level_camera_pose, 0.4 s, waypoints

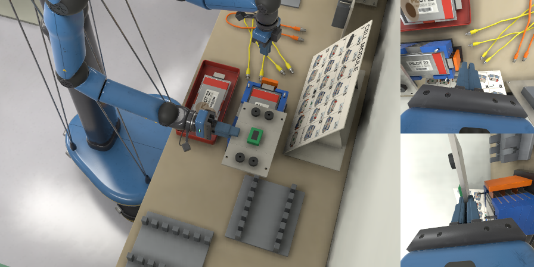R 85 1523 844, 95 -2 -32, 1 100 -1, 8. L 190 1482 1131, 5 100 -3, 56 0 83, 4. Base. Camera 1677, -1 87 48, 100 2 0
R521881461595498468501600499008 L547871533505600497556500583004 B500500500

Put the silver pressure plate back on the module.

R526881485595497468503600498000 L547870533505600497556500583007
